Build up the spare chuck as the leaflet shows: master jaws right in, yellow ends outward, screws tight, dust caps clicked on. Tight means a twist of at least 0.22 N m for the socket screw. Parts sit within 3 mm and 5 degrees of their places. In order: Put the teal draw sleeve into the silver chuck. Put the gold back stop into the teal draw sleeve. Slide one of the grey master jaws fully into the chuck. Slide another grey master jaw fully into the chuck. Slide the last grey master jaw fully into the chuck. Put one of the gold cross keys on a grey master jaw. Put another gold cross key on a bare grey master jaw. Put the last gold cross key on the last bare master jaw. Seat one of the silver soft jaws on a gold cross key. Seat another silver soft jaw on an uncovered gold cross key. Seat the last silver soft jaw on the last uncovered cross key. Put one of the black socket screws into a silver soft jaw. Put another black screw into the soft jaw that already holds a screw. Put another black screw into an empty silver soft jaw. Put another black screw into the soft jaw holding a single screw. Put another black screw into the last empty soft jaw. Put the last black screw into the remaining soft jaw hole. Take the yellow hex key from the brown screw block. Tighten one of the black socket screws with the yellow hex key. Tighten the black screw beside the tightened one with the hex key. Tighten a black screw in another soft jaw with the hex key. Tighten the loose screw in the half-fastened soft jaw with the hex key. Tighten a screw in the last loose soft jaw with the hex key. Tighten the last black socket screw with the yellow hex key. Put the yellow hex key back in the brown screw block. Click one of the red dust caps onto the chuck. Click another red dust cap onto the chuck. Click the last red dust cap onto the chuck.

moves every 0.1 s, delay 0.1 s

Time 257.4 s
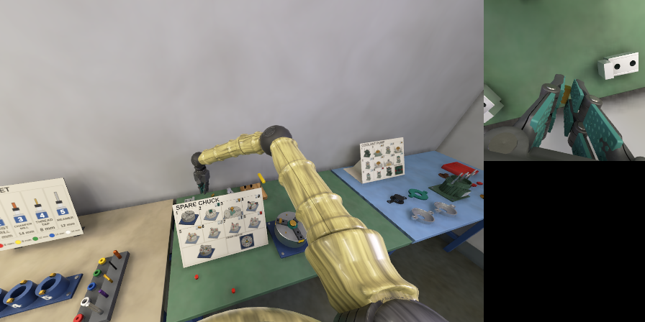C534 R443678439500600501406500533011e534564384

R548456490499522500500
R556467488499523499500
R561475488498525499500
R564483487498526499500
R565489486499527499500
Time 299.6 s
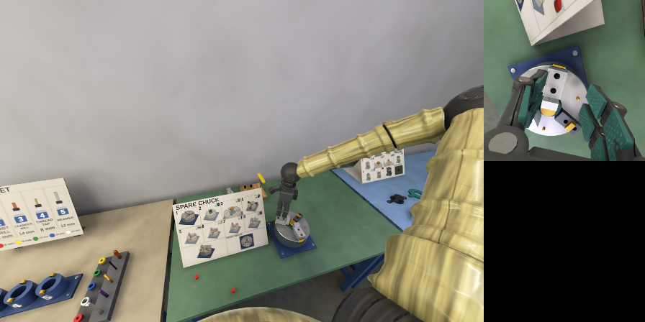C534 R551659386498600501531499595056e634527340

R486491560500509501500
R481498559501509501500
R472500554502510502500
R463500548502511502500
R454499541502512502500
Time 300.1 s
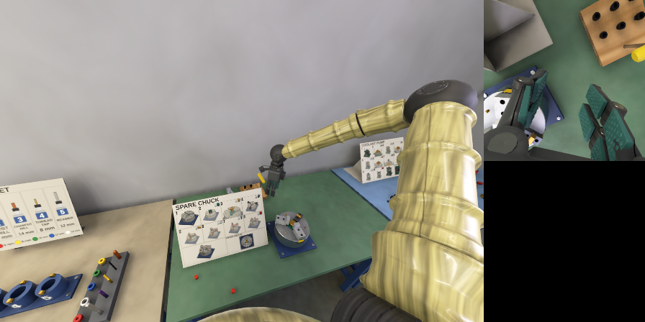C534 R543655413496600502546500589056e620526351

R448500536502512502500
R445500532503512502500
R444500529503511503500
R443500527502511503500
R444503527502511502500e445505520
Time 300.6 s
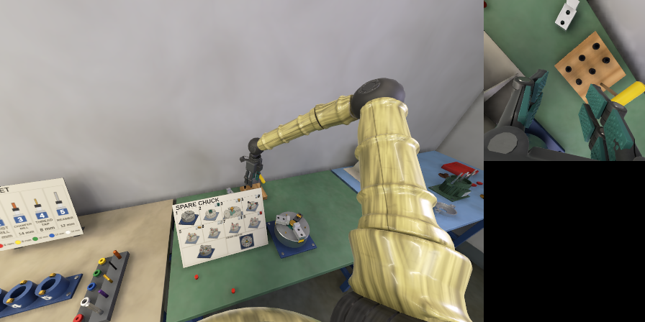C534 R513655435493600506565500576056e594527367

R445510527503510502500
R448519526503510502500
R459534520502509501500
R471544514502507501500
R485546508502506501500
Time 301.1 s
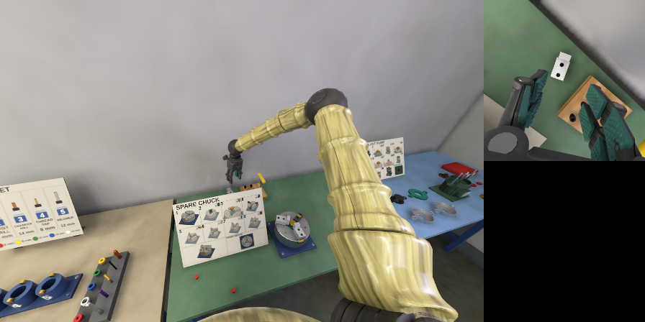C534 R489663447493599509577500564056e566535377

R493540503502504501500
R499530500e489515505
R500520499
R500510499
hold
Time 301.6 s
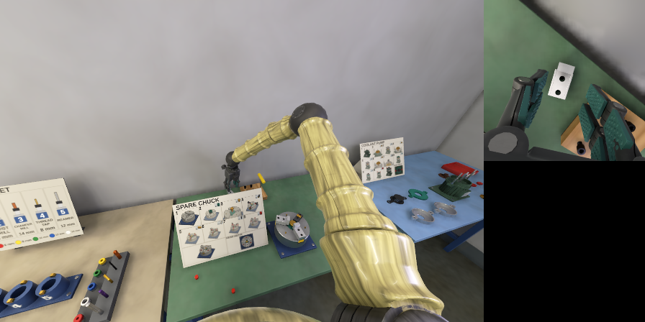C534 R484682449492599511581500559056e556547381

hold
hold
hold
R497509499500501500500
R495518498
R496525498
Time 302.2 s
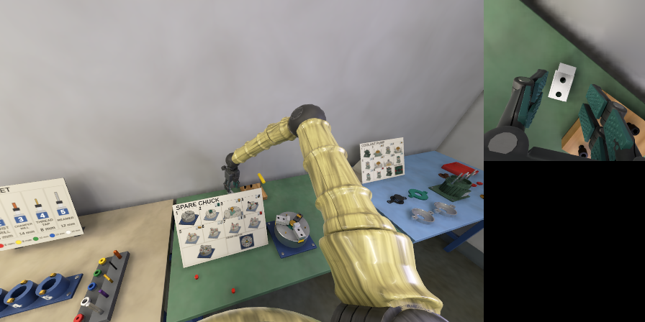C534 R483685449492599511581500559056e555548382

R498526499
R499524499
R500519499
R500511499
hold
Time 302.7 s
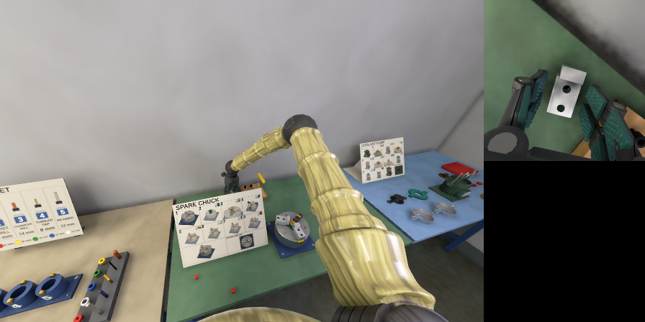C534 R483697449492599511581500559056e552557384

hold
hold
hold
hold
R500499500500501500460
R500499500500501500460
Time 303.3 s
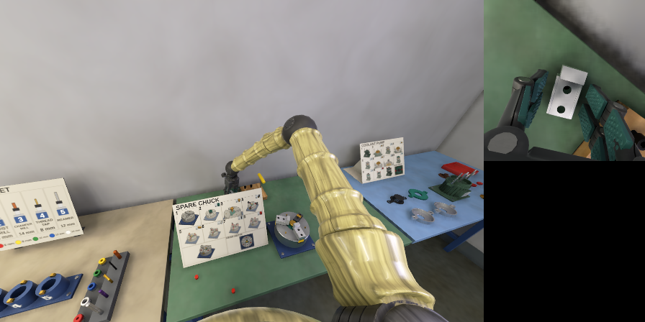C534 R483698449492599511581500559056e552558384

R500500500500500500460
R500500499500500500490
R500500500500500500490
R499499500500500500490
R499493500500499500500
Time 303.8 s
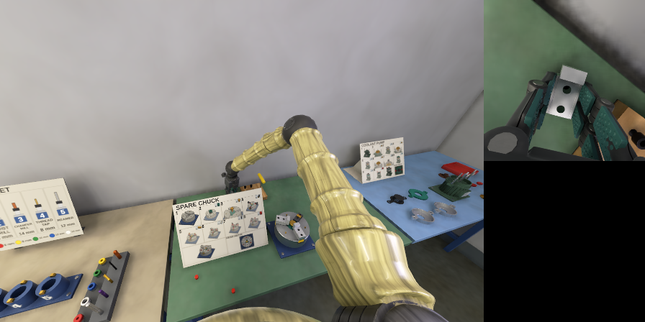C534 R483698449492599511581500558033e552558384

R500483499500498500500
R501468499500495500500e510477495
R504453497500491500500
R509442495500486500500
R517439491500482500500
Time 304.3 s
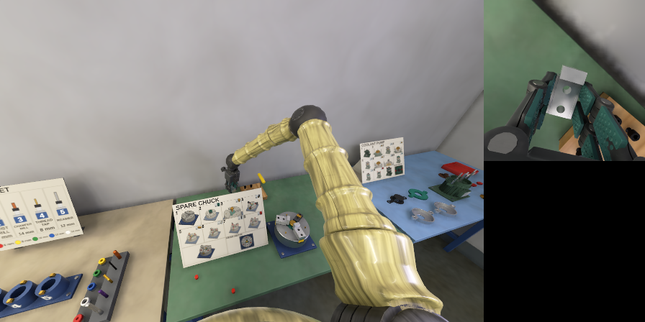C534 R484682448491599511575500566033e557549382

R528443486499479500500
R539450480499477500500
R548463476499474500500e565484478
R555475472499473500500e567493476
R559487470499472500500e569502474
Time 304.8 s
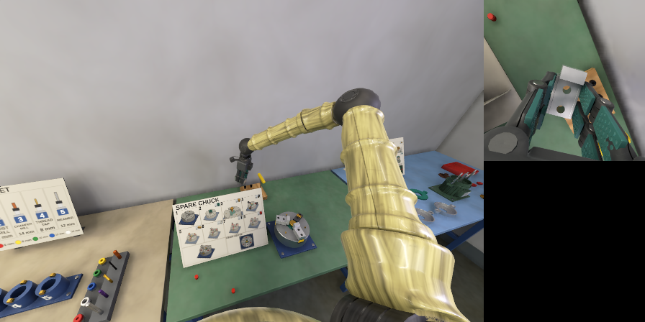C534 R501658440488599507545499589033e586534372

R560495469499471500500
R560499468499471499500
R559499467500471499500
R558499464500471500500
R557500462499472500500
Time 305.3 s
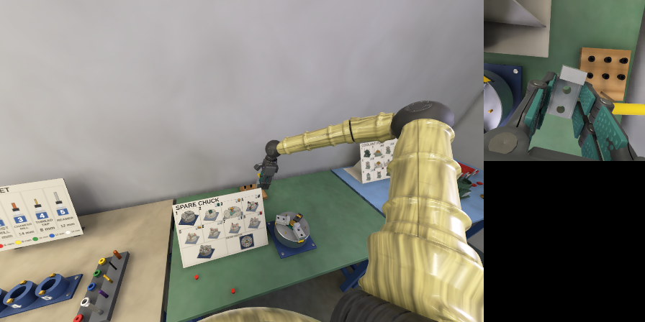C534 R533654423486599500494499600033e622539356

R554500461499474499500
R550500461499476499500
R543500462499479499500
R534502467500484499500
R527503472500488499500
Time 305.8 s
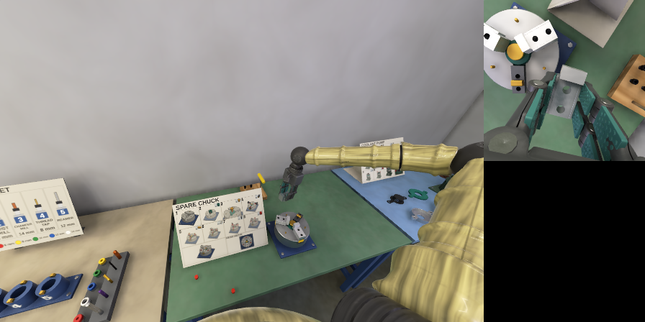C534 R562655401488599494448499585033e652556332

R525504474499489499500
R523510474499489499500
R523521475499490499500
R518526481500492499500
R508524491
